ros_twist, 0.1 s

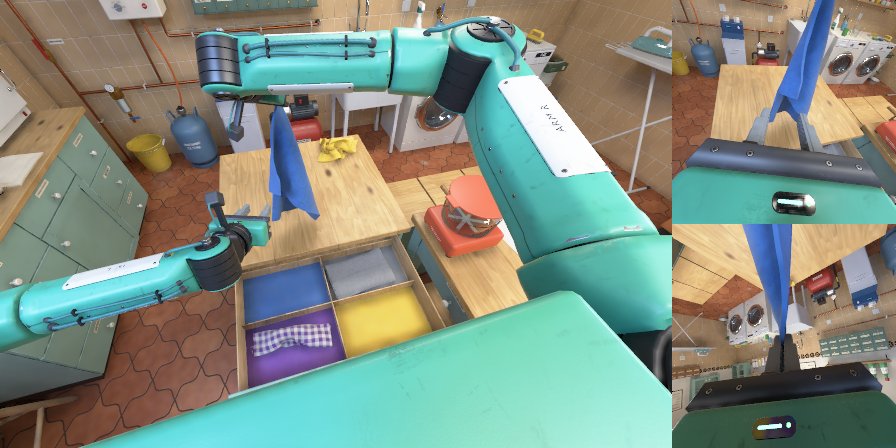R 733 -57 1316, 68 -39 -62, 50 87 0, 3. L 575 47 1141, 87 -32 -39, -34 -94 1, 41. Base. Camera 129 -20 1605, 60 -17 -78, -28 -96 0

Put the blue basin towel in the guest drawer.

right_twist: {linear: {x: -0.002, y: 0.004, z: 0.001}, angular: {x: 0.00, y: 0.00, z: 0.00}}
right_gripper: {position: 0.000}
left_twist: {linear: {x: 0.025, y: -0.042, z: -0.011}, angular: {x: 0.02, y: -0.05, z: 0.31}}
left_gripper: {position: 0.041}
cmd_vel: {linear: {x: 0.000, y: 0.000}, angular: {z: 0.00}}
